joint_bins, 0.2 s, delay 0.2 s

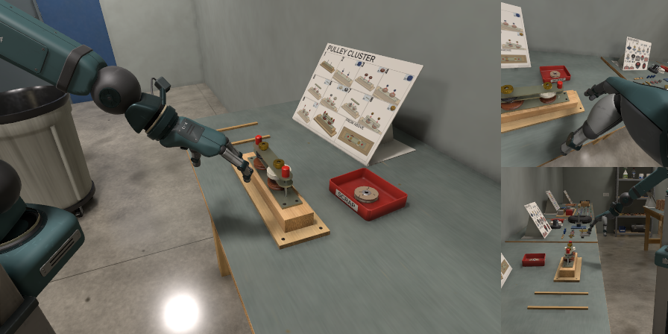R joints 74 -10 137 9 38, 209 -407 176, 41 -10 -90, -23 -97 0, 96, tips 16 -12 123, 22 105 125, 4 106 126. Torso joints 580. Base. Camera -323 -593 505, 84 20 -51, 19 -98 -7

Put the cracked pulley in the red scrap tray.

done
